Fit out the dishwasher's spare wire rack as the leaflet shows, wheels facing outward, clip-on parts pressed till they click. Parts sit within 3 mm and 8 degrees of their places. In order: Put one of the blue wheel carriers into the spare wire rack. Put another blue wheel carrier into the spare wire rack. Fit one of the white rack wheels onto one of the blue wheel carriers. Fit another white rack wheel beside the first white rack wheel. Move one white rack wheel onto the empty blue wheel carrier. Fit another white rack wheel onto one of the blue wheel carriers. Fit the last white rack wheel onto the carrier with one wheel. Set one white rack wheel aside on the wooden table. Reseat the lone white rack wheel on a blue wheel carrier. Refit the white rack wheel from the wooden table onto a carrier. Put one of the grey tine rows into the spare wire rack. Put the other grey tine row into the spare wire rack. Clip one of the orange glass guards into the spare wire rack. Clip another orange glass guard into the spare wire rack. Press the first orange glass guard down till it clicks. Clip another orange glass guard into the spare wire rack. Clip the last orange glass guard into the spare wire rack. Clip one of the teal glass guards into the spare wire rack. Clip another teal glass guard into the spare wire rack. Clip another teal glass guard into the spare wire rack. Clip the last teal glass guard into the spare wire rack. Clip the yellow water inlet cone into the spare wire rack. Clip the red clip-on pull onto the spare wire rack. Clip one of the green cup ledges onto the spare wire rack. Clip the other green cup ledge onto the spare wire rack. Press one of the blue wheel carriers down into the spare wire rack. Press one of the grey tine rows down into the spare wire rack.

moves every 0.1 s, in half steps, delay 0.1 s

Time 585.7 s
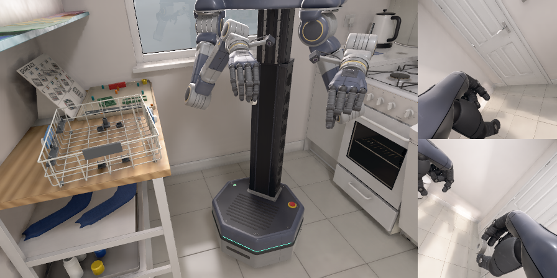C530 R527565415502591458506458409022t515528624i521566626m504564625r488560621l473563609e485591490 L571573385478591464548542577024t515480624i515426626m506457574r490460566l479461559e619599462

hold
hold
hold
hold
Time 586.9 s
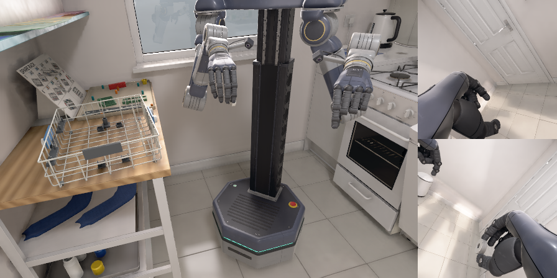C530 R510568421504591460508460409022t515528624i521566626m504564625r488560621l473563609e481596498 L572573385478591464547542578024t515480624i515426626m506457574r490460566l479461559e622599462

R418512532502498501500
R419514534502498501500
R420514537504498500500
R418514536504498500500
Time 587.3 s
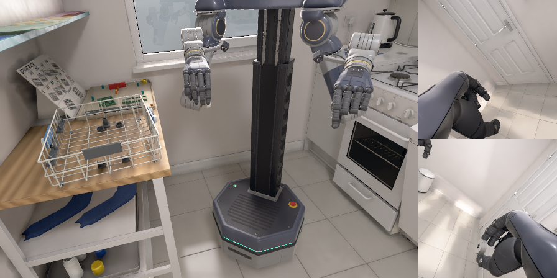C530 R492571428505592462510461408022t515528624i521566626m504564625r488560621l473563609e479600508 L573573385478591464547542578024t515480624i515426626m506457574r490460566l479461559e622599462

R416512535
R415512534503498499500
R415510534504496500500
R416510533
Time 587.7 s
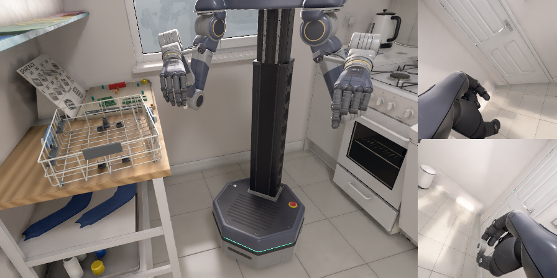C530 R474574435506593464511463408022t515528624i521566626m504564625r488560621l473563609e477601515 L573573385478591464547542578024t515480624i515426626m506457574r490460566l479461559e622599462

R418510532502498501500
R418510532504498500500
R417508533504498500500t500505499i500495499m500501500
R416508531
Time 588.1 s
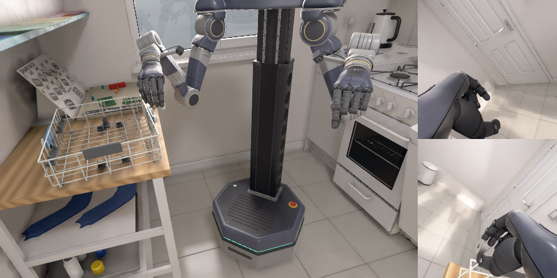C530 R456576442506594466513466407022t515528624i521566626m504564625r488560621l473563609e472600517 L572573385478591464547542578024t515480624i515426626m506457574r490460566l479461559e622599462

R416512531502498501500
R418516532504498502500t501507498i500494498m500499500r500499500l500499500
R421516535504498500500e466484515
R421514535503498499500
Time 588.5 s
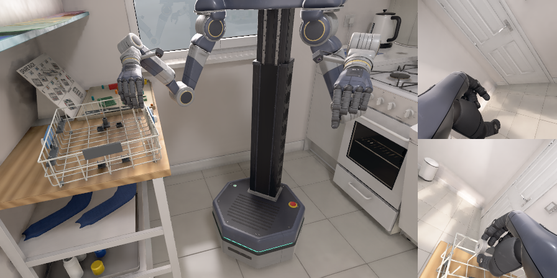C530 R438579448507595468515468407021t514529624i521566626m504565625r488560621l473562609e466597519 L572573385478591464547542578024t515480624i515426626m506457574r490460566l479461559e622599462

R419510534502498501500t501509498i499492498m500499500
R420508532504498502500t502510498i499491498m500498500
R421506531504498500500t502510498
R419506530503498499500t502509498
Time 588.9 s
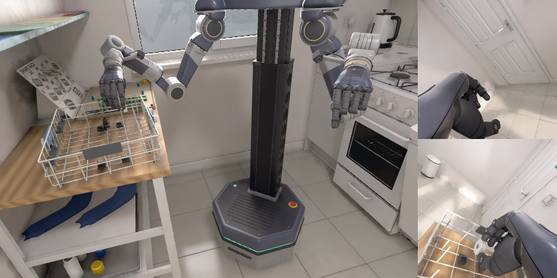C530 R420582455508595471517470406018t514531624i521565625m504563625r488559621l473562609e458593521 L572573385478591464547542578024t515480624i515426626m506457574r490460566l479461559e622599462

R418506532502498501500t501506499i500493499m500501500
R417506533504498502500t501503499i500494498
R417508533504498502500t501502500i500495499
R417510533502498501500t501502500
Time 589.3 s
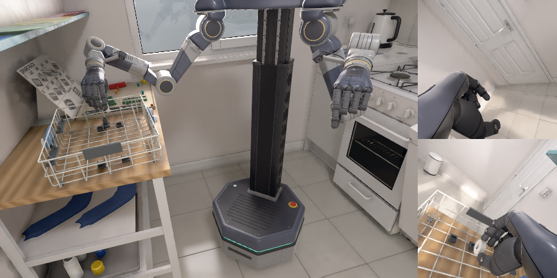C530 R401583462509596473518472406019t514530624i521565626m504563625r488559621l473562609e449585523 L572573385478591464547542578024t515480624i515426626m506457574r490460566l479461559e621599462

R418512532502498501500i499497499m500501500
R419512530504498502500t501502499i499498499
R424510528504498502500
R440506524i500498500
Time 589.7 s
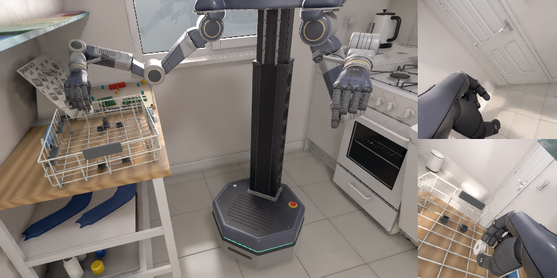C530 R383586469509596475520473406021t515528624i521565625m504564625r488559621l473562609e439573524 L572573385478591464547542578024t515480624i515426626m506457574r490460566l479461559e621599462

R458504518502500501500t501504499
R480502508t501508498i500495499m500499500
Rt501509498i500494498
R504498502t501507499
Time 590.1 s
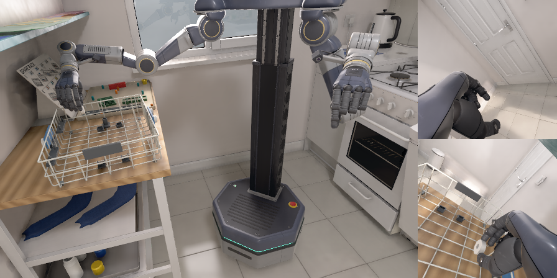C530 R375588472510597476521474406019t515530624i521565626m504564625r488559621l473562609e433562525 L572573385478591464547542578024t515480624i515426626m506457574r490460566l479461559e621599462

R504498502t501505499i500495499
Rt501504499
Rt501503499i500496499m500501500
R504498500t501502500
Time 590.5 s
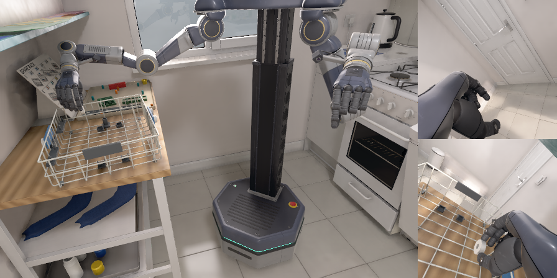C530 R375587472509597476521474406019t515530624i521565626m504563625r488559621l473562609e433562525 L572573385478591464547542578024t515480624i515426626m506457574r490460566l479461559e622599462

Rt501502500
R504498500
hold
Ri499498499
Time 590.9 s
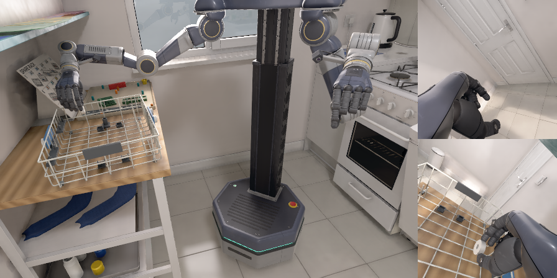C530 R376587472509597476521474406021t515529625i521565625m504564625r488559621l473562609e433563525 L572573385478591464547542578024t515480624i515426626m506457574r490460566l479461559e622599462

Ri499498500
Rt501502500 B503498500
Rt501504499 B512491500
Rt501503499 B524482500
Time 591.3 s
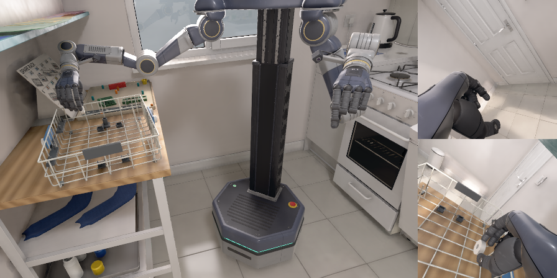C530 R375587471509597476521474406021t515529625i521565626m504564625r488559621l473562609e433563525 L572573385478591464547542578024t515480624i515426626m506457574r490460566l479461559e621599462

B535474500
Rt501502499 B542469500
Rt500501500 B546467500
B545467499
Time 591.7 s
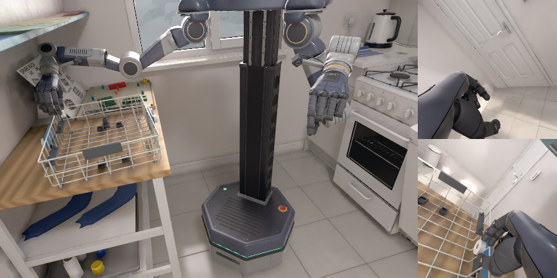C530 R356588463509597476521475406021t515529624i521565626m504564625r488559621l473562609e417563518 L553573377478591464547542578024t515480624i515426626m506457574r490460566l479461559e605599455

Rt500503499i500497499 B540470499
Rt500504499 B531477500
Rt500503499 B520485500
R510492503t501504499i500497499 B509493500
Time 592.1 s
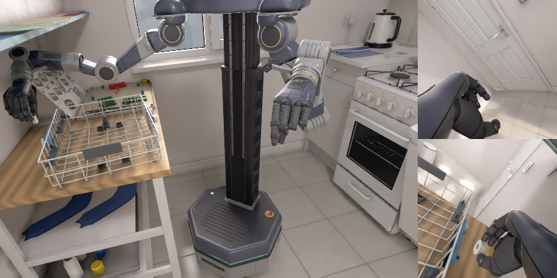C530 R337588456510597476521475406021t515529624i521565626m504564625r488559621l473562609e397563510 L533573369479591464547542577024t515480624i515426626m506457574r490460566l479461559e585599447

Rt501506499i500496499
Rt501507499i500495499m500499500
Rt501508499
Rt501507499
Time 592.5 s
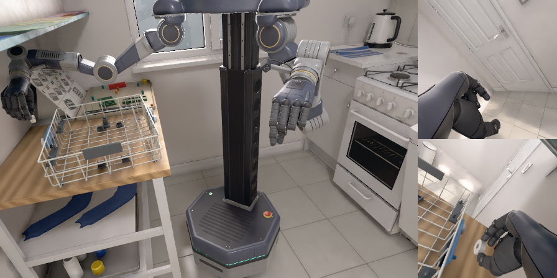C530 R337587456509597476521474406019t515530624i521565626m504564625r488559621l473562609e395563509 L534573369478591464547542577024t515480624i515426626m506457574r490460566l479461559e582599446

Rt501504499l500499500
Rt501502499i500495499
Ri500496499m500501500
Rt501502499
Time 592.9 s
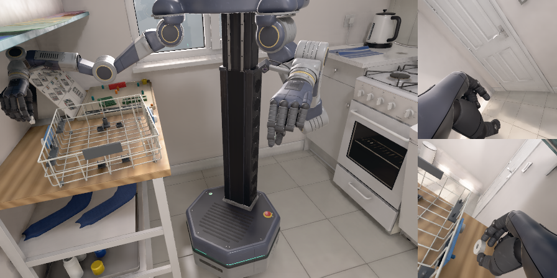C530 R336588456509597476521475406019t515529624i521565626m504563625r488559621l473561609e394563509 L533573369478591464547542578024t515480624i515426626m506457574r490460566l479461559e583599446

Rt500502500
R502500501i500498499
R503510499
R504522500
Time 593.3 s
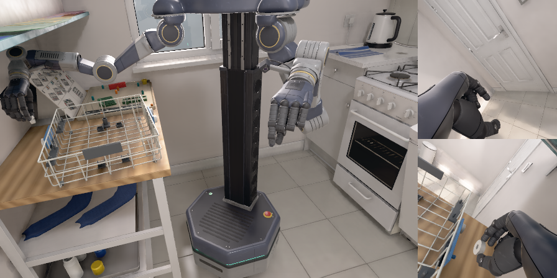C530 R337588456509597476521474406021t515529625i521565625m504564625r488559621l473561609e394563509 L533573369478591464547542577024t515480624i515426626m506457574r490460566l479461559e583599446

R506536501
R505544503
R507548503t501502500
R509548504
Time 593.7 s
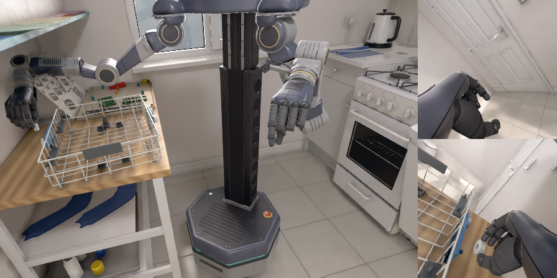C530 R337596456509597476521474406021t515529625i521565625m504564625r488559621l473561609e396566509 L533573369478591464547542577024t515480624i515426626m506457574r490460566l479461559e583599446

R510538503
R510526503
R507512503
hold
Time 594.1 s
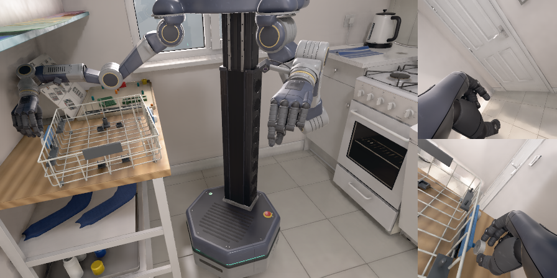C530 R339604456509597476521474406021t515529625i521565625m504564625r488559621l473561609e398570509 L533573369478591464547542577024t515480624i515426626m506457574r490460566l479461559e583599446

R504498502
hold
hold
R501492503t500502499
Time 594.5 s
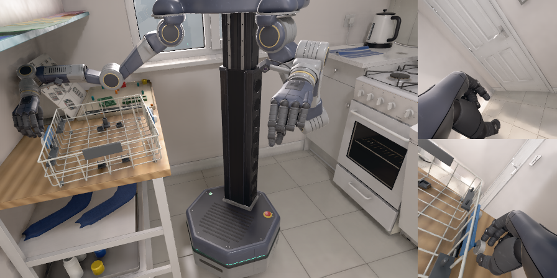C530 R339604456509597476521474406021t515529625i521565625m504564625r488559621l473561609e398571510 L533573369478591464547542577024t515480624i515426626m506457574r490460566l479461559e583599446

R502488505
R505492504
R507496503
Rt501505499i499497500
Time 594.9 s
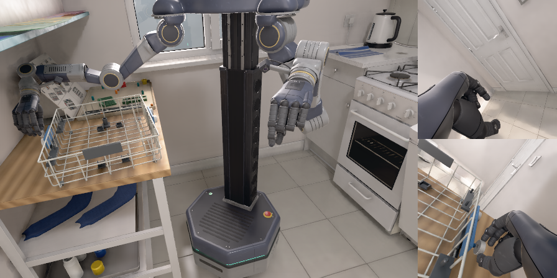C530 R339603457509597476521474406021t515528624i521565625m504564625r488559621l473561609e398571510 L533573369478591464547542577024t515480624i515426626m506457574r490460566l479461559e583599446

Rt501507498i499496499m500499500
hold
Rt501505499i500496499
Rt501503499
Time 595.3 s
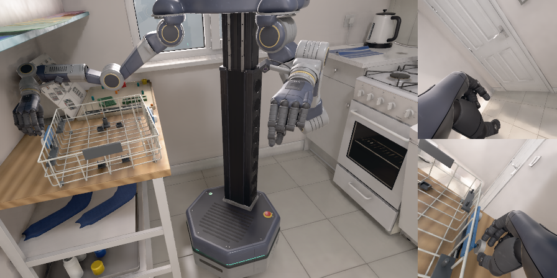C530 R340603457509597476521474406019t515530624i521566626m504564625r488559621l473561609e399571510 L533573369478591464547542577024t515480624i515426626m506457574r490460566l479461559e583599446

hold
Rm500501500
R504498502
R505498503t500505499
R507500503t500506499i500495499m500499500
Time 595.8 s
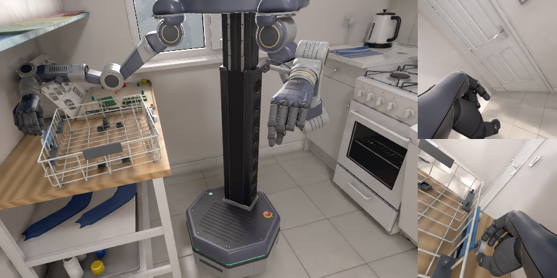C530 R340603457509597476521474406020t515530624i521565626m504564625r488559621l473561609e399572510 L533573369478591464547542577024t515480624i515426626m506457574r490460566l479461559e583599446

R507498503t501508499i500494499
R507498503
Rt501505499i500495499
R505500503t501503499m500501500
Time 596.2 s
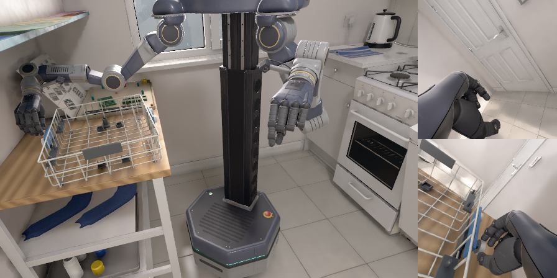C530 R341603457509597476521474406018t515531624i521566626m504563625r488559621l473561609e400573510 L533573369478591464547542577024t515480624i515426626m506457574r490460566l479461559e583599446

R505500503t501502500i499496499
Rt501501500
hold
Ri500497499
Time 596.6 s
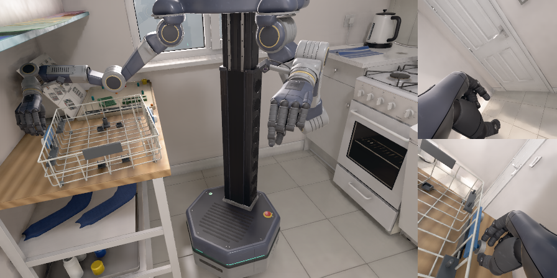C530 R341603458509597476521474406020t514530625i521565626m504564625r488559621l473561609e400574511 L533573369478591464547542578024t515480624i515426626m506457574r490460566l479461559e583599446

hold
Rt502501499
hold
Rt501501500
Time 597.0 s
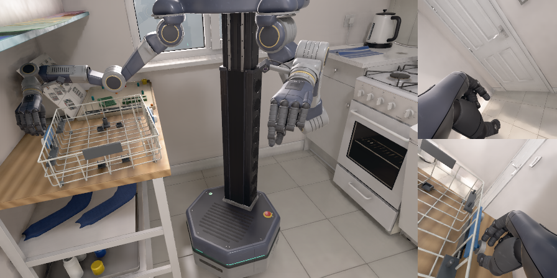C530 R341603458509597476521474406020t515529624i521565626m504564625r488559621l473561609e400574511 L533573369478591464547542577024t515480624i515426626m506457574r490460566l479461559e583599446

R498498499t501503500
R495496497t501506499i500496499m500499500
hold
Rt501504499
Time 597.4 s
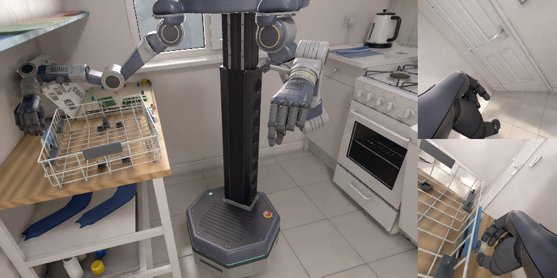C530 R340603457509597476521474406019t515530624i521565626m504564625r488559621l473561609e399572510 L533573369478591464547542577024t515480624i515426626m506457574r490460566l479461559e583599446

R502496501t501503499i500497499m500501500
R502494501t501502499
R501492503t501502500
R501490503t500503500
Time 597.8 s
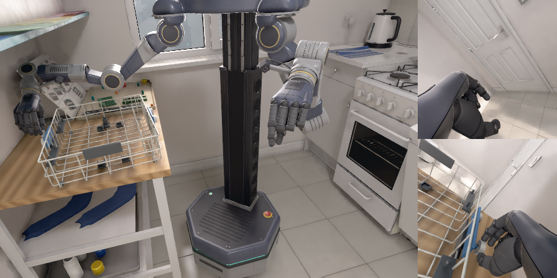C530 R340603457509597476521474406020t515529624i521565625m504564625r488559621l473561609e399572510 L533573369478591464547542577024t515480624i515426626m506457574r490460566l479461559e583599446

Rt501507499i500496499m500499500
hold
Rt501505499
Rt500503499
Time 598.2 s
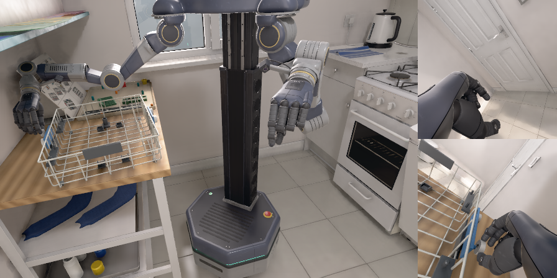C530 R340602457509597476521474406019t515530624i521565625m504564625r488559621l473561609e399572510 L533573369478591464547542577024t515480624i515426626m506457574r490460566l479461559e583599446

Rt500502499i500497499m500501500
Ri500497500
R504498502t501502500
R505500504t501503500
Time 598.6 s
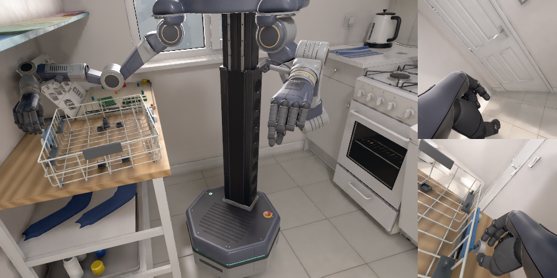C530 R340602457509597476521474406020t515530624i522565626m504564625r488559621l473561609e399572510 L533573369478591464547542577024t515480624i515426626m506457574r490460566l479461559e583599446

R506500505
Rt501503499
Rt501502499i499498499
hold
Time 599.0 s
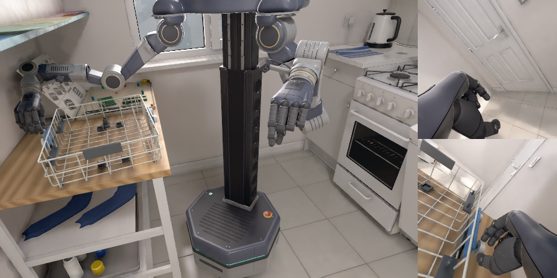C530 R341602458509597476521474406020t515529625i522565626m504564625r488559621l473561609e400573511 L533573369478591464547542577024t515480624i515426626m506457574r490460566l479461559e583599446

hold
Rt500502500
Rt500504499i500497499
Rt500506499i500496499m500499500
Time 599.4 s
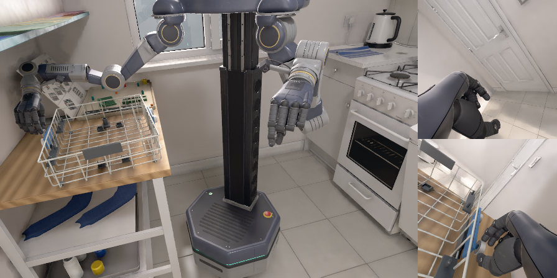C530 R341602458509597476521474406020t515529624i521565625m504564625r488559621l473561609e399573511 L533573369478591464547542577024t515480624i515426626m506457574r490460566l479461559e583599446

R503498504t500505499
hold
R505500504t501503499
R507498503i500497500
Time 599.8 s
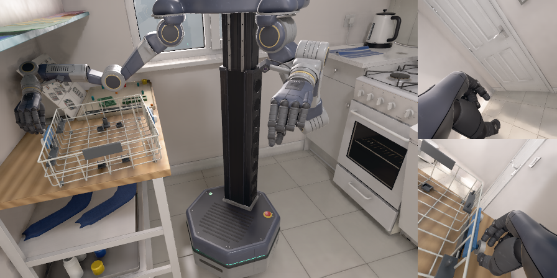C530 R341602458509597476521474406019t515530624i521565625m504563625r488559621l473561609e400573511 L533573369478591464547542577024t515480624i515426626m506457574r490460566l479461559e583599446

R507498503t501502500m500501501
R506498501
R505498503t500502500i500497499
R505498503i500498499
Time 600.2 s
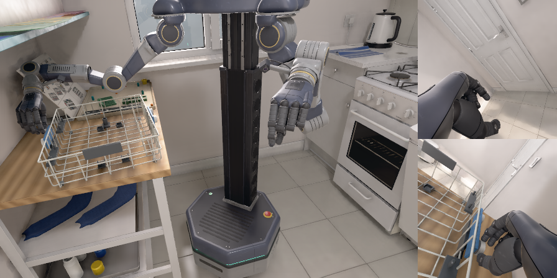C530 R342602459509597476521474406020t515529625i521565626m504564626r488559621l473561609e400574511 L533573369478591464547542577024t515480624i515426626m506457574r490460566l479461559e583599446

Rt500502499
R504498502
hold
hold
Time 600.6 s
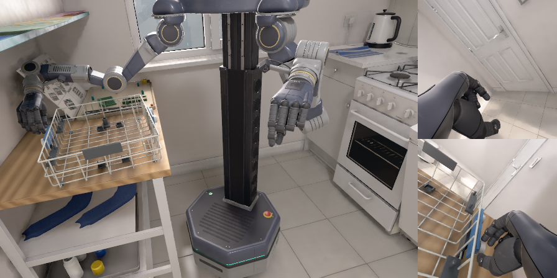C530 R342602459509597476521474406020t515529624i521565626m504565626r488559621l473561609e401575511 L533573369478591464547542577024t515480624i515426626m506457574r490460566l479461559e583599446

R504498502
R507498503
hold
Rt501501500i500499500
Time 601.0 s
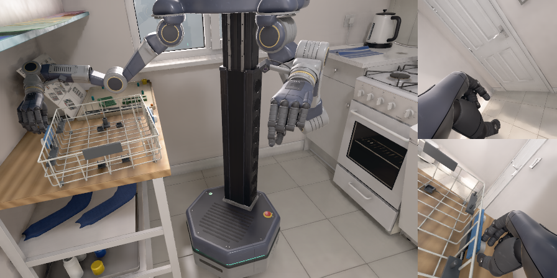C530 R343602459509597476521475406020t515529624i521565626m504565626r488559621l473561609e401575511 L533573369478591464547542578024t515480624i515426626m506457574r490460566l479461559e583599446

Rt500501500
Rt500499500i500501500m500501500r500501500l500501500
Rt500498500i500502500m500503500r500503500l500503500
Rt500496500i500504500m500504500r500504500l500504500
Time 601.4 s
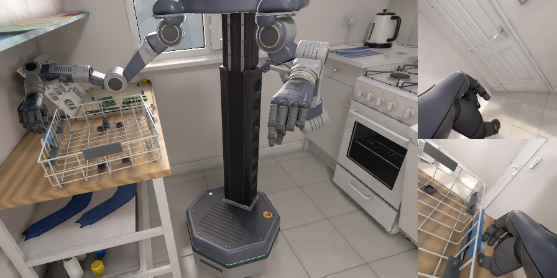C530 R343602459509597476521474406022t515528624i521566626m504565626r488560621l473561609e401575511 L533573369478591464547542577024t515480624i515426626m506457574r490460566l479461559e583599446

Rt500495500i500505500m500506500r500507500l500507500
Rm500504500r500509500l500510500
hold
hold
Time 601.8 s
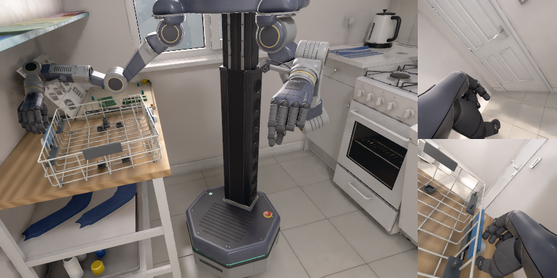C530 R343602459509597476521474406032t515524624i521571626m504571626r488569621l473571609e401575511 L533573369478591464547542577024t515480624i515426626m506457574r490460566l479461559e583599446

hold
Rr500501500
R502500501
R503504499
R503506499
R503508499
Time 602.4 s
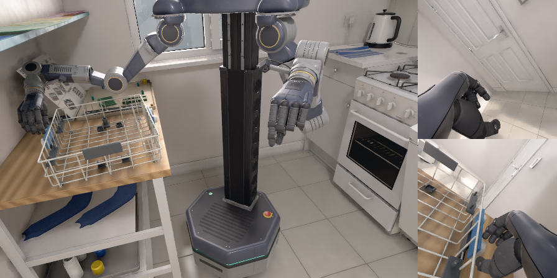C530 R343603459509597476521474406033t515523624i521571626m504571626r488571621l473573609e401575511 L533573369478591464547542577024t515480624i515426626m506457574r490460566l479461559e583599446

R503506499
R503504499
R503502499
hold
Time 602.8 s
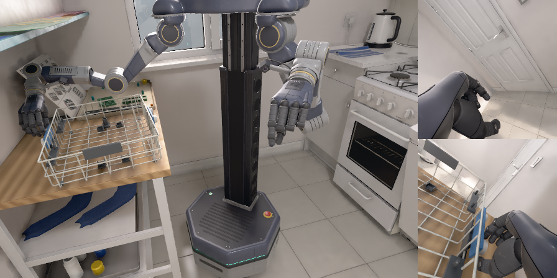C530 R343604459509597476521474406033t515523624i521571626m504571626r488571621l473573609e402576511 L533573369478591464547542577024t515480624i515426626m506457574r490460566l479461559e583599446

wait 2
R501498503
R499498502t500504500i500494499m500495499r500496500l500496500
R499498502t500505500m500494499r500495500l500495500
Ri500494500l500495500
